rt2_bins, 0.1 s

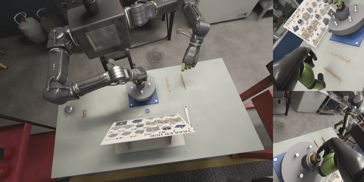R 327 118 1043, 1 1 -100, -34 94 1, 24, tips 15 19 124, 15 74 126, 6 43 74, -10 40 65, -22 40 58. L 320 407 1014, 0 1 -100, -76 65 0, 27, tips 16 -18 107, 16 -76 108, 7 -43 74, -10 -40 66, -21 -39 60. Base. Camera 714 66 1761, -41 2 -91, 29 95 -11

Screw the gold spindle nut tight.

0 128 128 128 129 128 164 202 128 133 128 128 124 128 128 128 128 128 128 128 128 128 128 128 128 128 128 128 128 181 128 128 128 128 128 128 128 128 128 128 128 128 128 128 128 128 128 128
